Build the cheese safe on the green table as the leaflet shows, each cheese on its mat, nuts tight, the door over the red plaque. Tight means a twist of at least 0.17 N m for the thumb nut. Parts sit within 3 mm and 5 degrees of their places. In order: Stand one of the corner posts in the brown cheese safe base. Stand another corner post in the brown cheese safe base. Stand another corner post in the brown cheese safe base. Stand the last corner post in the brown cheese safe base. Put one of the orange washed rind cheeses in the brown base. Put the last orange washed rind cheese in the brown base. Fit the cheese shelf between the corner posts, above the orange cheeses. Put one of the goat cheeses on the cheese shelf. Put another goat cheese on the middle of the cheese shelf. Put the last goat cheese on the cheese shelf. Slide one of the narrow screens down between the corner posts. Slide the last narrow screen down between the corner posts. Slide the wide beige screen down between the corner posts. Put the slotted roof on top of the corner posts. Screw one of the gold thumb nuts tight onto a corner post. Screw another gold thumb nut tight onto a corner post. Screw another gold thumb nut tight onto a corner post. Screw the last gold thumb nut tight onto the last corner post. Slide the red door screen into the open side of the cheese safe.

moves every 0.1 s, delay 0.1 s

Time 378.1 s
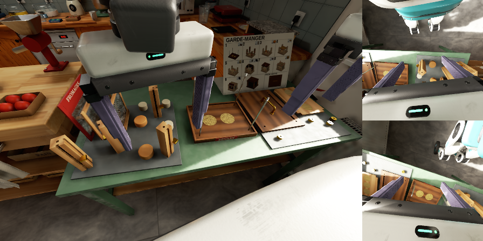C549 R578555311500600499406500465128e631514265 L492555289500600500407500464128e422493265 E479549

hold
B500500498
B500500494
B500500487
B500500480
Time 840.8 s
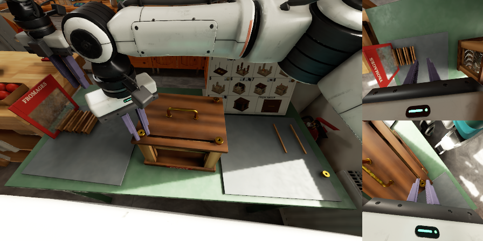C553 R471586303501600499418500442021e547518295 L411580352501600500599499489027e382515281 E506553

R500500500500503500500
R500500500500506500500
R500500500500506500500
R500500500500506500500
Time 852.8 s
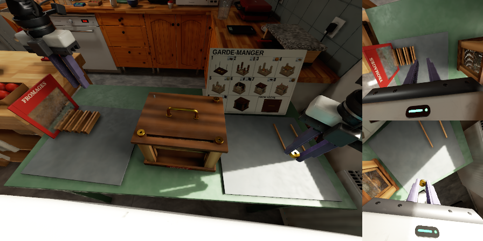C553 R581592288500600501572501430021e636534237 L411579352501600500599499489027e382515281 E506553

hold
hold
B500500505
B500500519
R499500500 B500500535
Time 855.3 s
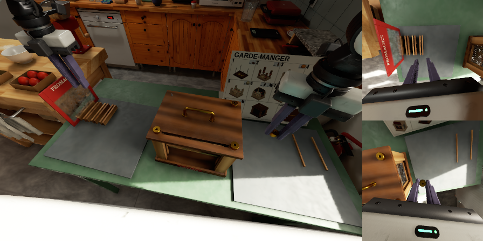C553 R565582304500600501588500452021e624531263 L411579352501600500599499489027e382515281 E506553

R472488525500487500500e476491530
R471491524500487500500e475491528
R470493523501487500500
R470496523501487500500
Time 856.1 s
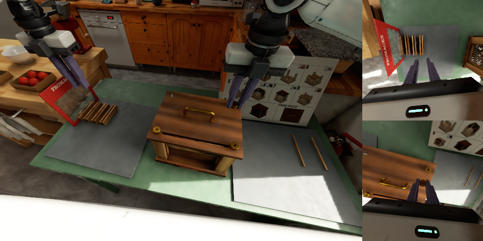C553 R539577325500600501600500490021e599527287 L411580352501600500599499489027e382515281 E506553

R468501521501487500500
R467501520501487500500e466495514
R466501519501487500500
R466500516501487500500
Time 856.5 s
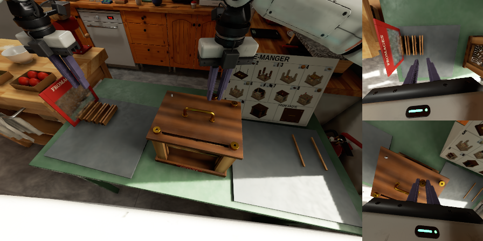C553 R525577334500600501599500511021e583525294 L411580352501600500599499489027e382515281 E506553

R465500514501487501500
R464500513501487501500
R463500512501487500500
R464499511501488500500
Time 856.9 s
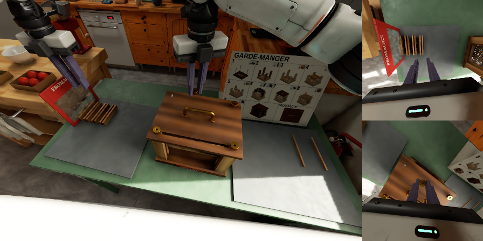C553 R509578341499600501595500530021e566525297 L411580352501600500599499489027e382515281 E506553

R467499510501489500500
R473501509501491500500
R479503507501492500500
R487506505
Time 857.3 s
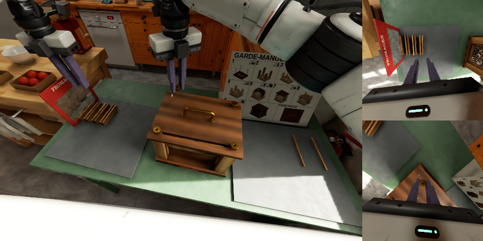C553 R496578345500600501589500545021e550524297 L411580352501600500599499489027e382515281 E506553

R494509503500498501500
R498509501
R499507500
hold
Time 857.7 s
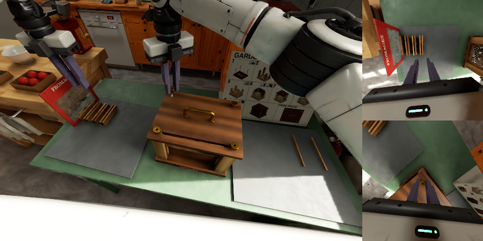C553 R493581346499600501588500548021e549526297 L411580352501600500599499489027e382515281 E506553

hold
hold
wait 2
R500501500500500499500
R500502499
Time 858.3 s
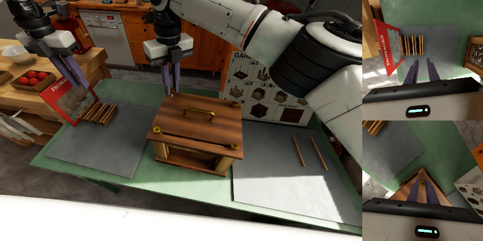C553 R493582346499600501588500548021e549527297 L411580352501600500599499489027e382515281 E506553

R500502499
R501503499499500500500
R501503499
R500503499
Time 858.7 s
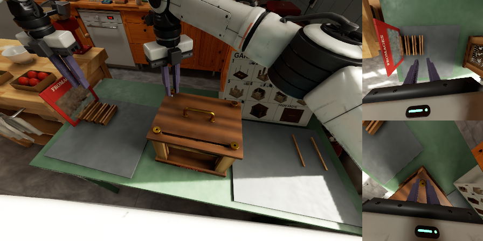C553 R493583345500600501588500548021e549527297 L411580352501600500599499489027e382515281 E506553

R500503500
R500503500
R500503501
R500505501
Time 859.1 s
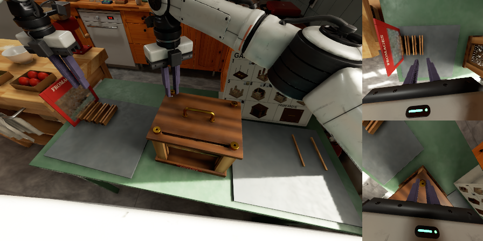C553 R493584346500600501588500548021e549528297 L411580352501600500599499489027e382515282 E506553

hold
R500506500
Re501499500
hold
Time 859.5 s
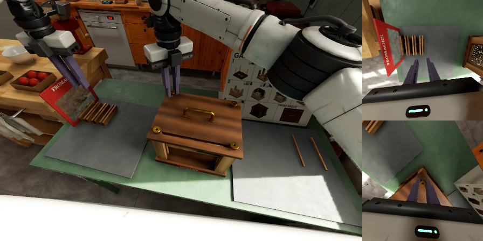C553 R493584346500600501588500548021e549527297 L411580352501600500599499489027e382515282 E506553

hold
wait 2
R500505501
hold
R500503501
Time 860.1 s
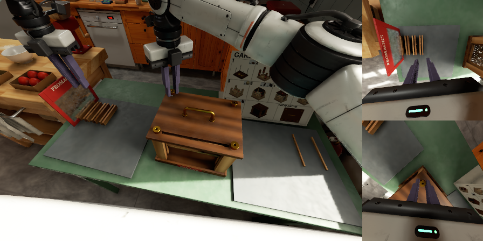C553 R493583346500600501588500548021e549526297 L411579352501600500599499489027e382515282 E506553

R499502500
R499500501
R499499501
hold
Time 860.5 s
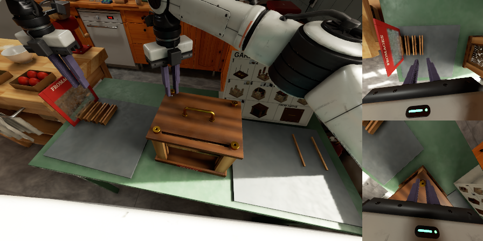C553 R493583346500600500588500548021e548526296 L411579352501600500599499489027e382515281 E506553

R499500500
R499501500
hold
R500501501
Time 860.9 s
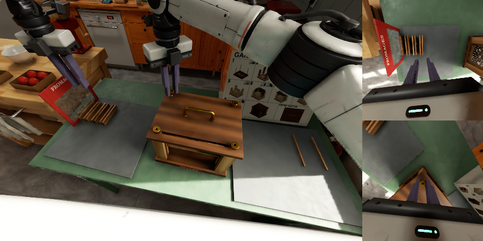C553 R493583346500600501588500548021e548526296 L411579352501600500599499489027e382515281 E506553

R500501501
R500502500
hold
hold
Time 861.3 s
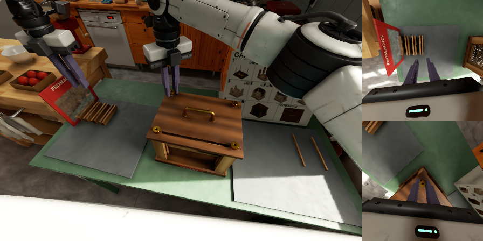C553 R493584346500600501588500548021e548527296 L411579352501600500599499489027e382515281 E506553

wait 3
R500501500
hold
R500502501
hold
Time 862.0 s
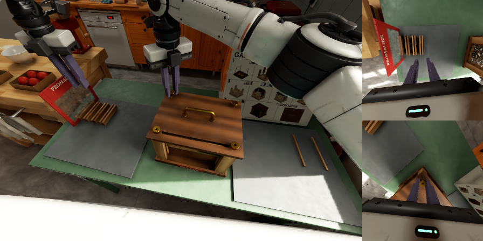C553 R493585346500600500588500548021e548527297 L411579352501600500599499489027e382515281 E506553

R500501500
hold
hold
R500501501501508500500
